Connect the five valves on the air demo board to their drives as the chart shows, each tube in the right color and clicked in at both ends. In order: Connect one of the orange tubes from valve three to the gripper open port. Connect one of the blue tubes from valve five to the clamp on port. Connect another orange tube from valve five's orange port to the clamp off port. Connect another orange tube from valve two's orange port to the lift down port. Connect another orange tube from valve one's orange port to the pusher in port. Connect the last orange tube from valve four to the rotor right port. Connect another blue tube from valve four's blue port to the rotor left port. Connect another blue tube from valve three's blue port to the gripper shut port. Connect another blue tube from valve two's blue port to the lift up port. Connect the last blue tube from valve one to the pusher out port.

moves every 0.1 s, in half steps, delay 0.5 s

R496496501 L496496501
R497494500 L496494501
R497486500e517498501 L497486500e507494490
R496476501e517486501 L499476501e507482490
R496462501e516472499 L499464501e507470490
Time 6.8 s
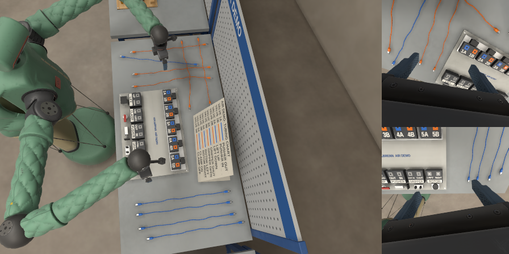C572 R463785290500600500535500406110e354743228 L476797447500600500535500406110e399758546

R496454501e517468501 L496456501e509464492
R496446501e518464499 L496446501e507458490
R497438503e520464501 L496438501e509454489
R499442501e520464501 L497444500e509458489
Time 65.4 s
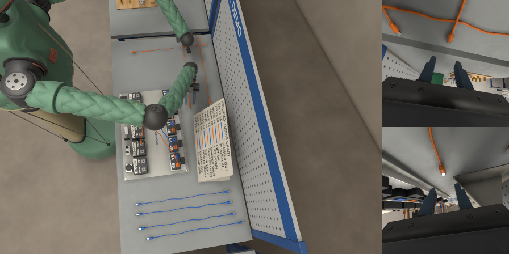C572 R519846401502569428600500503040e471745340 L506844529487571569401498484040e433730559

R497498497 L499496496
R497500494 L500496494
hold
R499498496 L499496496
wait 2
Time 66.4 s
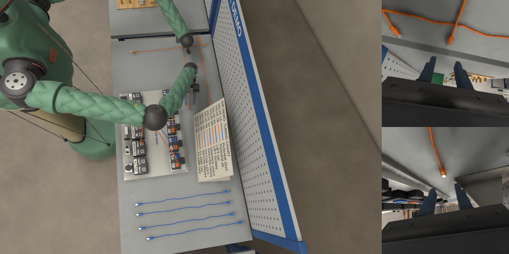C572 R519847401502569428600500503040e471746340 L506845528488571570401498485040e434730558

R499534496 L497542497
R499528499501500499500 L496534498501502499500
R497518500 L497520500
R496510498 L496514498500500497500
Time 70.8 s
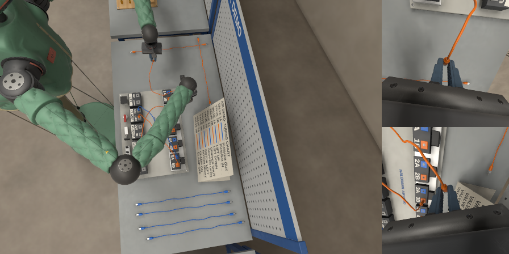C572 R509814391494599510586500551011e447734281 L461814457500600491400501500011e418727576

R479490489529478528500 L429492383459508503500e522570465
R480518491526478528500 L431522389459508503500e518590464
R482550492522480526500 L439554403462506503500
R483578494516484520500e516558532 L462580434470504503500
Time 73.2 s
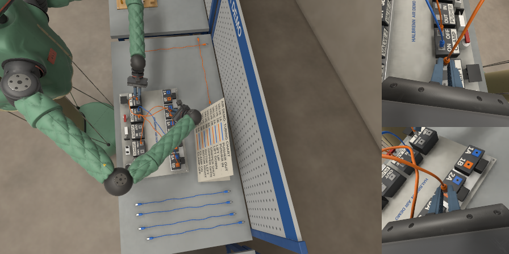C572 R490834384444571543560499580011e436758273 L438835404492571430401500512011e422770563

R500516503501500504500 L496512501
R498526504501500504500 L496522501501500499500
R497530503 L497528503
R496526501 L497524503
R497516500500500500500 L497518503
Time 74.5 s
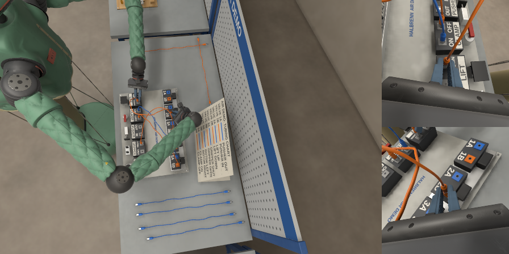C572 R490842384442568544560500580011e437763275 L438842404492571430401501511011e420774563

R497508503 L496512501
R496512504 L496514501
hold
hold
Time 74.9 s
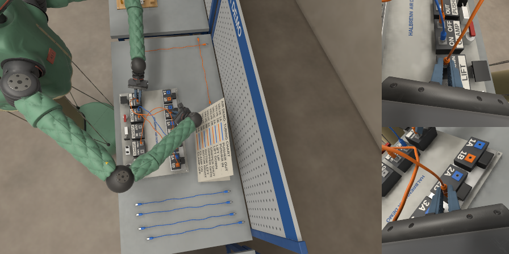C572 R490843384441568544560501580011e437764276 L438843404492571430401500511011e420774563

R496504504 L497506500
R496496504 L497498500
L497496500
R496494504499500499513 L496496501501502499513
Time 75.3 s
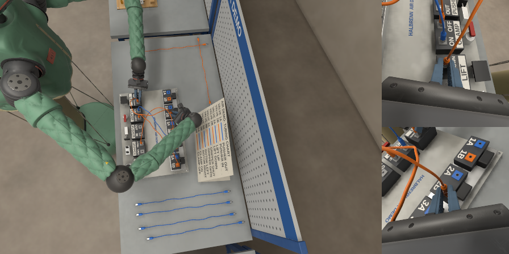C572 R490843384441568544560500580011e437764276 L438843404492571430401501511011e420774563

hold
L496496501500500500500
R496496501
R499496499 L496496501
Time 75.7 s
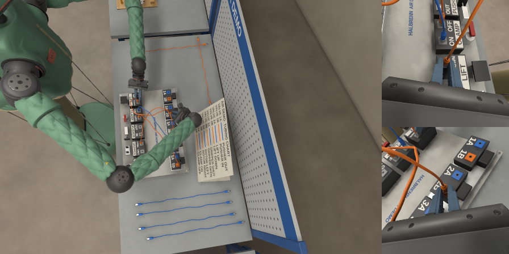C572 R490843384441568544560501580011e437764276 L438843404492572431401500512011e420774562

R506490495 L497488508
R514478489 L499478520
R526462481 L502462537
R538448473e514478509 L501446551
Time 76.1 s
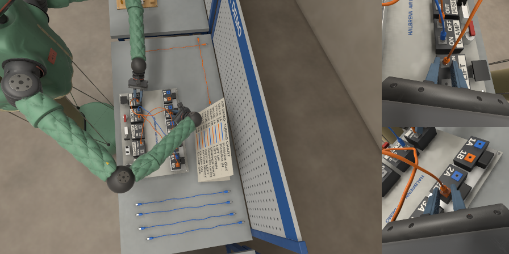C572 R490843384442569543560501580024e437763276 L438843404491572431401500512024e421774562

R552430462499500499500 L504426565501500499500
R561414459497500494500 L501414571507498499500e476428553
R552406479488496481500 L494404558523492498500e501410530
R541402505478494468500 L483402538537486498500e530398499
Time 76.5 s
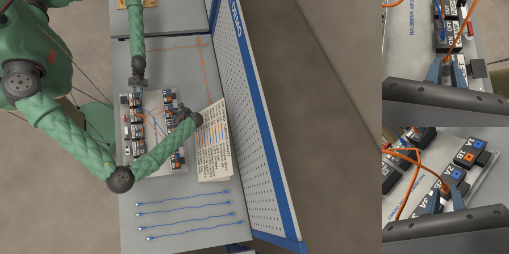C572 R492840382442569543560501580024e437763275 L438840406491572431401500512024e420772564

R531412536471490461500 L477412528545480499500
R528434556473488462500 L474434533547474500500
R529456583476486462500 L473454544544468503500
R530476599478486465516e564474585 L474474557539464504516
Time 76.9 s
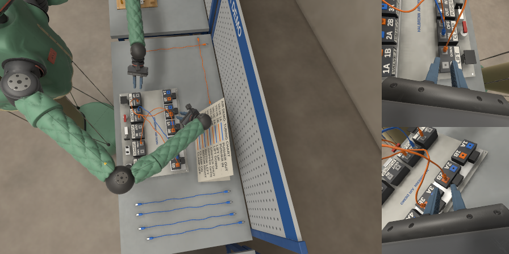C572 R505824374445573541560500580024e438753274 L439823420494576436400500510024e415756576

R531492614480484467500e568476598 L474490566537462507500
R532500621483482467500e569484611 L474500569534460507500
R530510625485482470500e564496618 L475508570531460509500
R529512624488482470500e559498621 L477510569529460511500
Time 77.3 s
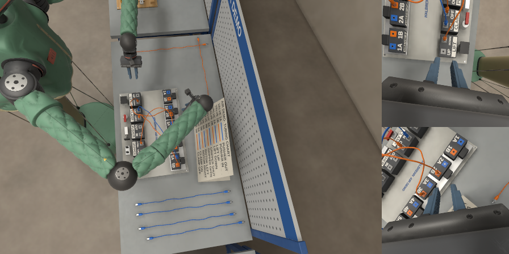C572 R511811382462589524554500584024e443744277 L435810426502591458400500495024e421742573

R529516621488484470500e553502623 L478516567528460512500
R527518625490482471500e547506626 L480520569528458515500
R527520625491482473500e541508629 L482520569525458515500
R529520624492484471500e537504633 L484520567522460518500
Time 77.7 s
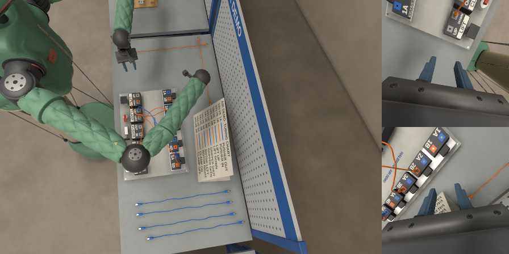C572 R518810405482598508544501590040e455739294 L430808439506598482405500469040e422733572

R527522622492484471500 L485522566521462519500
R526522624494484473500 L484522565521460519500e478504523
R527524625495482472500 L485522566519460520500
R527524622497482470500 L488524563518460522500
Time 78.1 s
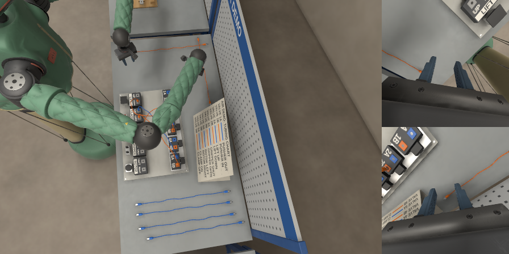C572 R525814430500600499533501594040e465737316 L427812453499600502418500443040e421730574

R528524620497482470500e503520632 L490524562515460522500
R528526620498484472500e497522634 L488524560513460523500
R527526622498482472500e490528636 L490526562512460524500
R527530622498482472500e482538632 L491528563509460527500
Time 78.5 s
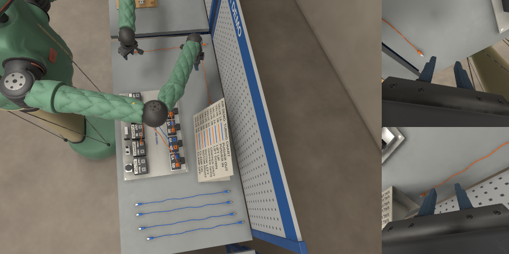C572 R531819456519598494522501598040e472737341 L424817467484598514437501422040e416730579

R529528621501482472500e476538632 L492528562508460526500
R526530618501482472500e469544633 L491530561505460526500
R525530614502482470500e462548626 L493532556505460526500
R521532601502484473500e458552622 L496530551502462526500
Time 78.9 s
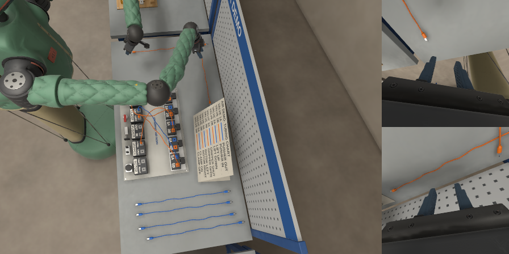C572 R537824481539592495510501599040e473738365 L423822481464592516461501408040e409732585

R519536581502486476500 L495534541501468521500
R515538560503488480500 L496538531501474518500
R509540536505492485500 L498540518500480514500
R504542516503494489500 L498540507498486510500
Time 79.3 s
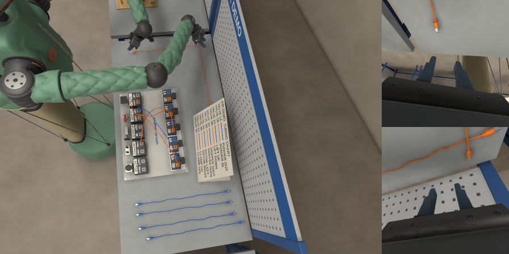C572 R544830507556583500497501600040e470744390 L421829494444583507489501401040e399737593

R500534503 L499532501
R500522494 L497522500501498501500
R499508496501500499500
hold
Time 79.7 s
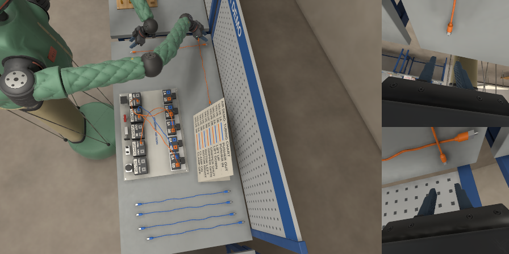C572 R548838524568573507488501599040e463751408 L421837503432573494511502401040e391741597

hold
hold
hold
hold
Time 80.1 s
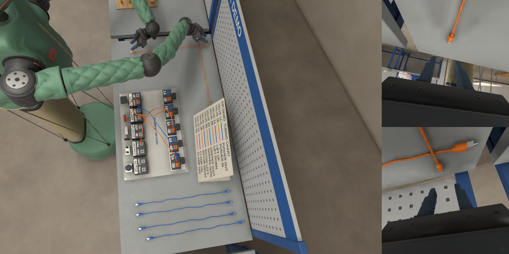C572 R548845525570571509486501599040e461756412 L421843504430570490516502401040e390745597

R497496494 L499498496
R497496491 L500498494
hold
L502496496
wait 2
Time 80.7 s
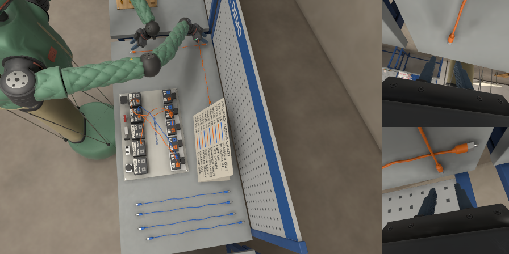C572 R548845525571570509486501599040e461757412 L421843504430571490515502401040e390745597

R497504497500498500481 L496506498500500500481
R496510496500496500500 L496514498
R496522496500494500500 L496526498499498499500
R497528497500494500500 L497534497e510518490
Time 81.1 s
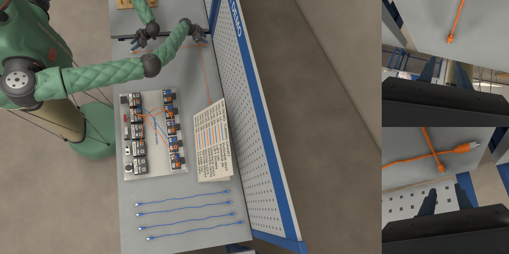C572 R548845524571570509486501599040e461757411 L421843503430571490515502401040e391746597

R497532497 L496540498e515522486
R497530497501498501500 L497538497e517520486
R496526496 L497532497
R497520497 L497524497499500499500
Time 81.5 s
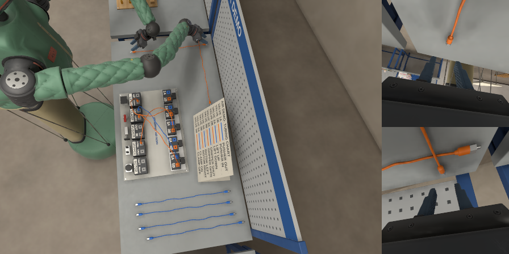C572 R548847524570570510485501599040e461758411 L421845503430570490515502401040e391747597

R497508497501500499500 L499514499
R494506497 L499510499
R494502497 L497504497500500500500
L497500497
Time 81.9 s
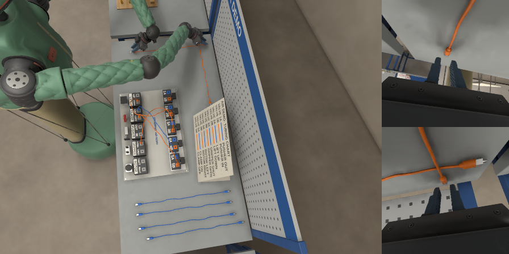C572 R548853524570571512482501598021e460762412 L421853503430571489516501401021e392750595

hold
R497496497500500500479 L499498499500500500479
hold
hold
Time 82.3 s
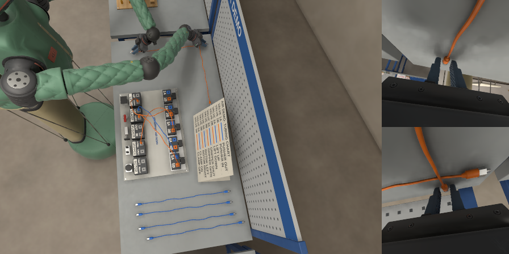C572 R548857524570571513482500598021e459764412 L421857503430571489516500401021e393752595

hold
hold
hold
R497482497 L497484497
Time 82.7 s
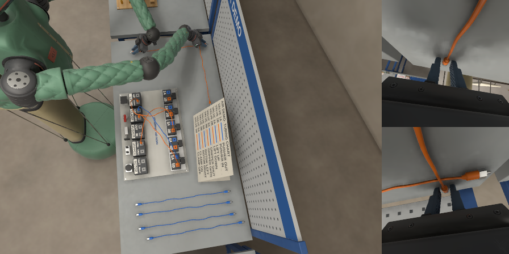C572 R548857524570571513482500598020e459765412 L421857503430571488516500401020e393752595

R497468497e492492518 L499468496
R495444491500502506500 L499444490502500493500
R491428481498506513500 L499430479502500487500
R481418460496512523500 L501416452505500479500
R472416441495516530500 L505414424507500472500e524462491
R467424421496518534500 L509420401505502468500e545462477
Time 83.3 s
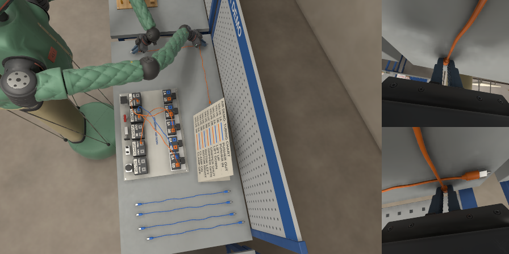C572 R548857524570571513482500598011e459764412 L421857503430571488516500401011e393752595

R463434414497518538500 L509428390504502466500e555470468
R460440408497518538500 L509432381505500465500e568474455
R457446411499518537500e516482438 L509438381505500465500e577476447
R457446408499518537500e515484434 L509440381505500465500e581474437
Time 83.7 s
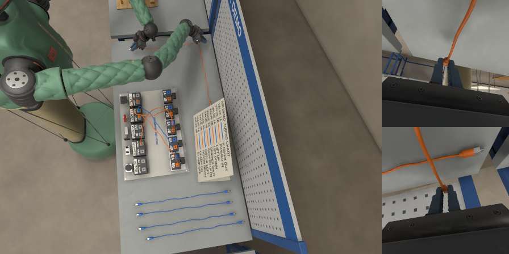C572 R546844521564576509486500599011e463755406 L421844499437577489516500401011e391746597

R457446408502518537500e511490430 L509440381505500465500e591474425
R456450407503518538500e508500427 L506444379505500465500e597472411
R456450404503520538500e505502424 L507444373505500465500e598470397
R456450404505518537500e504504422 L508446371504500466500e600470384
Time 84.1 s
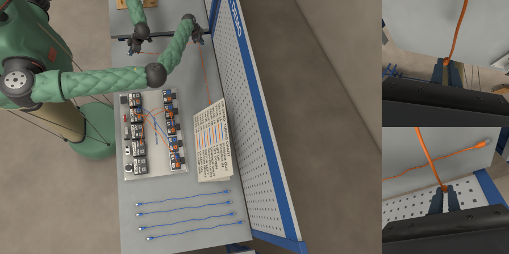C572 R539830505545590501499499600011e470746389 L423829477457590493515500401011e402738591

R456454404506518536500 L509450373504500466500e590470374
R456456404507518537500 L509454373505500465500e586470364
R456458404507518537500 L508458374505500465500e578468352
R456462401509518536500 L510460370505502465500e571466342
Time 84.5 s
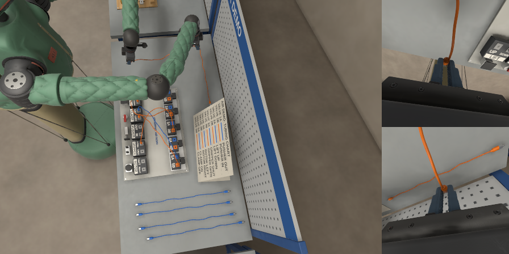C572 R531820487521598498511499599011e473741371 L425817454480598497515500401011e420731575

R458464403510518534500 L510462370505502465500e560466342
R455470400512520536500 L510472367505500465500e550472335
R458474403513518534500 L511478369504500466500e535476336
R458480403513518534500 L512484367504500466500e524480330
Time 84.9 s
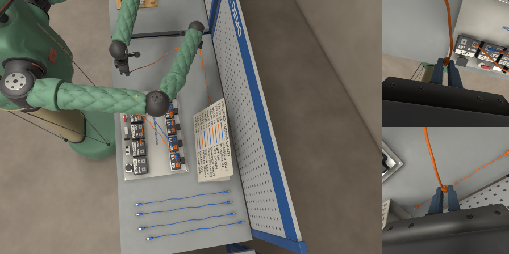C572 R522811468497600502524499597011e473740351 L427807428504600501516500401011e440724547

R458490405513518532500 L511492372505502468500e512486338
R460498408515518530500 L511506374505502468500e502496339
R460514411515518530500 L511522380505502468500e493508344
R464536418515516527500 L512546387504500469500e487522352
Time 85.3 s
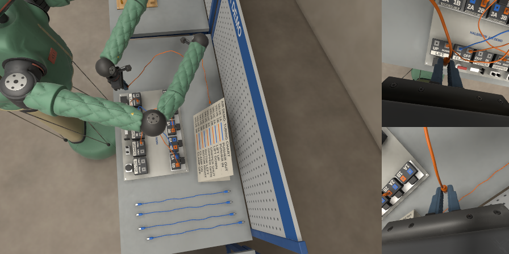C572 R513805448474596511537499593011e469743330 L429801401528596504515500401011e453716512

R468560428515514524500 L511570401504500472500e481536364
R472584450512512519500 L512592431502502476500e482554393
R474598467508510514500 L515602458501502483500
R468594483505506509500e487540495 L526596484500502489500e498596480
